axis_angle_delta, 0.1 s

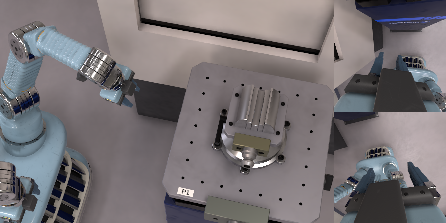R 320 -204 62, 0 0 -100, 0 -100 0, 94. L 487 171 55, 21 20 -96, -17 -95 -24, 38. Camera 805 -480 1405, -14 42 -90, 97 24 -4

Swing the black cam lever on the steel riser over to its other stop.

right position: 0.0 0.0 0.0
left position: 3.2 -1.7 1.1; rotation: 0.60 -0.57 -0.56 10.7
